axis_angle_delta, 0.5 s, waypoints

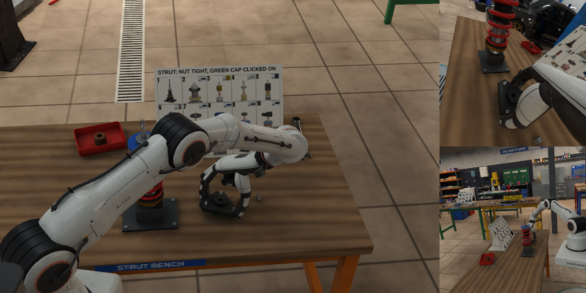R 579 -294 731, -21 16 -96, 44 89 5, 96, tips 22 9 177, 33 126 178, 9 126 178, -14 58 83, -31 58 75. Base. Camera -550 -407 1861, 77 9 -63, 13 -99 2

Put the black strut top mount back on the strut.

position: -0.2 0.3 9.6; rotation: -0.60 0.80 -0.04 0.6; gripper: 8.1; thumb: 0.2 3.4 -0.3; index: -0.1 -1.7 0.0; middle: 0.0 -1.7 -0.2; ring: -0.1 0.3 -0.3; little: 0.0 0.1 -0.2
base: 0.0 0.0 0.0
